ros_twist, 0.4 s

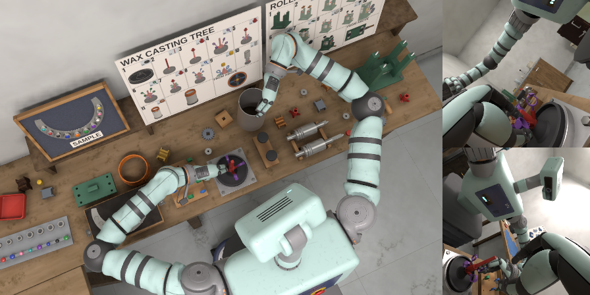R 502 -123 236, -14 48 -87, -74 53 41, 17, tips 13 19 105, 13 60 105, 6 37 62. L 406 40 67, 3 -56 -83, 16 82 -55, 9, tips 13 -23 105, 13 -52 105, 6 -37 59. Base. Camera 139 158 1337, 26 -11 -96, -40 -92 0

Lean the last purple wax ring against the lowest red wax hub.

right_twist: {linear: {x: 0.000, y: 0.000, z: 0.000}, angular: {x: 0.00, y: 0.00, z: 0.00}}
right_gripper: {position: 0.018}
right_thumb: {thumb_x: 0.000, thumb_y: -0.003, thumb_z: 0.000}
right_index: {index_x: 0.000, index_y: 0.000, index_z: 0.000}
right_middle: {middle_x: 0.000, middle_y: 0.000, middle_z: 0.000}
left_twist: {linear: {x: 0.000, y: 0.000, z: 0.000}, angular: {x: 0.00, y: 0.00, z: 0.00}}
left_gripper: {position: 0.010}
left_thumb: {thumb_x: -0.001, thumb_y: 0.010, thumb_z: 0.001}
left_index: {index_x: 0.001, index_y: -0.005, index_z: 0.000}
left_middle: {middle_x: 0.000, middle_y: 0.000, middle_z: 0.000}
cmd_vel: {linear: {x: 0.000, y: 0.000}, angular: {z: 0.000}}
